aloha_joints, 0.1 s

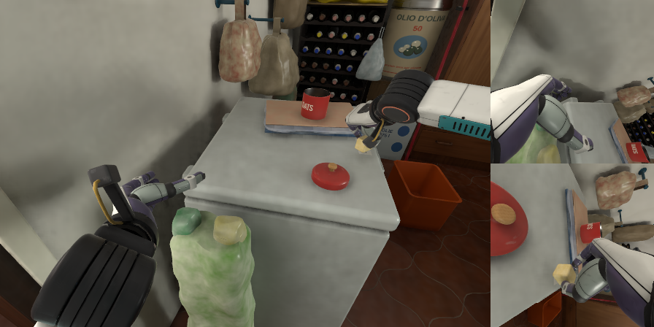R joints 48 87 -46 105 45 -58 15, 521 -563 65, 5 -56 -83, 100 8 0, 8, tips 15 26 122, 16 66 123, 7 32 76, -8 28 68, -17 30 60. L joints 31 12 -46 135 -12 -83 135, 493 -62 127, 57 -80 -16, -73 -59 34, 93, tips 15 10 122, 21 -103 119, 4 -105 123, -13 -106 119, -28 -101 98. Torso joints 311. Camera 147 -37 394, 73 -34 -59, -43 -90 0
[0.534, 0.206, -0.811, 2.357, -0.211, -1.449, 2.348, 1.00, 0.015, 0.010, 0.122, 0.021, -0.103, 0.119, 0.004, -0.105, 0.123, -0.013, -0.106, 0.119, -0.028, -0.101, 0.098, 0.844, 1.521, -0.799, 1.827, 0.781, -1.009, 0.255, 0.08, 0.015, 0.026, 0.122, 0.016, 0.066, 0.123, 0.007, 0.032, 0.076, -0.008, 0.028, 0.068, -0.017, 0.030, 0.060, 0.311]

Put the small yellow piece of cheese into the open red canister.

[0.534, 0.206, -0.811, 2.357, -0.211, -1.449, 2.348, 1.00, 0.015, 0.010, 0.122, 0.021, -0.103, 0.119, 0.004, -0.105, 0.123, -0.013, -0.106, 0.119, -0.028, -0.101, 0.098, 0.933, 1.406, -0.741, 1.730, 0.790, -1.112, 0.107, 0.00, 0.016, 0.040, 0.118, 0.017, 0.052, 0.120, 0.007, 0.031, 0.073, -0.008, 0.028, 0.064, -0.016, 0.031, 0.058, 0.311]
